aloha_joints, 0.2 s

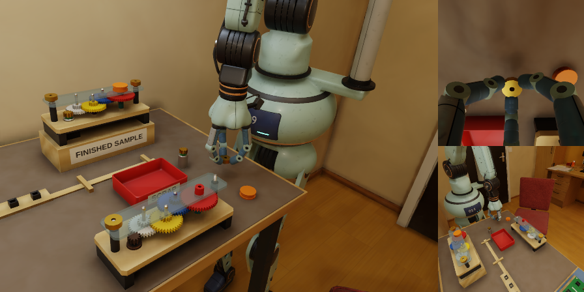R joints -10 29 135 -8 10 -31, 320 61 53, 0 -1 -100, 65 76 -1, 19, tips 0 -17 146, 17 9 146, -14 9 145. Torso joints 305. Base. Camera 902 434 452, -73 -49 -48, -60 80 10
[-0.183, 0.510, 2.362, -0.139, 0.179, -0.544, 0.14, 0.000, -0.017, 0.146, 0.017, 0.009, 0.146, -0.014, 0.009, 0.145, 0.305, 0.000, 0.000, 0.000]

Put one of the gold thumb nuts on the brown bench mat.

[-0.164, 0.569, 2.398, -0.243, 0.087, -0.202, 0.03, 0.000, -0.007, 0.141, 0.003, 0.000, 0.139, -0.004, 0.004, 0.140, 0.305, 0.000, 0.000, 0.000]
